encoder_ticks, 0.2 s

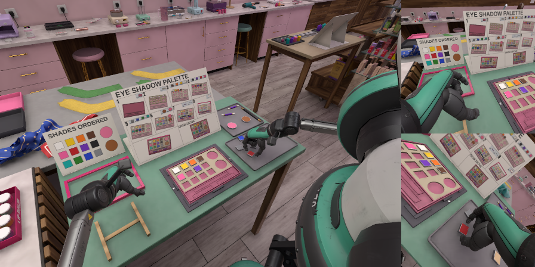R joints -49 43 25 130 32 -50 25, 304 -385 27, 0 0 -100, 99 -13 0, 20, tips 15 22 124, 15 70 125, 7 43 74, -10 40 66, -21 39 59. L joints 65 40 -81 84 -90 34 -156, 539 31 107, -20 -53 -82, -94 35 0, 45, tips 15 -6 124, 15 -87 126, 6 -44 74, -10 -40 66, -22 -39 59. Torso joints 381. Base. Camera 171 262 658, 39 -65 -66, -85 -53 3
1489,2541,2333,3522,2411,1479,2332,20,15,22,124,15,70,125,7,43,74,-10,40,66,-21,39,59,2788,2506,1128,3008,1025,2430,273,45,15,-6,124,15,-87,126,6,-44,74,-10,-40,66,-22,-39,59,381,0,0,2048

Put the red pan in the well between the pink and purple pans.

1493,2540,2326,3516,2408,1483,2331,20,15,22,124,15,70,125,7,43,74,-10,40,66,-21,39,59,2788,2506,1128,3008,1025,2430,273,45,15,-6,124,15,-88,126,6,-44,74,-10,-40,66,-21,-39,59,381,0,0,2048
